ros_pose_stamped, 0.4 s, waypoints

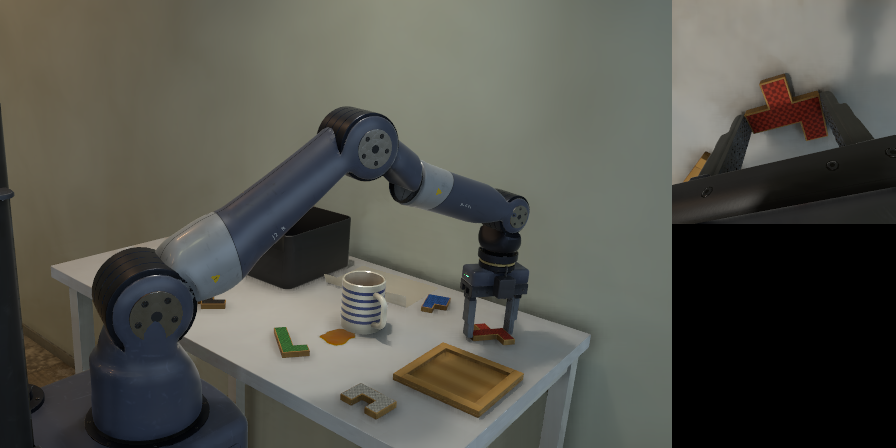R 647 -207 19, 0 0 -100, 82 -57 0, 71. Base. Camera -377 -680 534, 74 61 -29, 65 -76 5
pose: {position: {x: 0.6470, y: -0.2073, z: 0.0186}, orientation: {x: 0.885, y: 0.465, z: -0.003, w: 0.000}}
gripper: {position: 0.0706}
base: {forward: 0.0000, left: 0.0000, turn_left: 0.000}

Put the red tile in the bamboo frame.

pose: {position: {x: 0.6373, y: -0.2118, z: 0.0624}, orientation: {x: 0.956, y: 0.295, z: -0.003, w: 0.000}}
gripper: {position: 0.0678}
base: {forward: 0.0000, left: 0.0001, turn_left: 0.001}
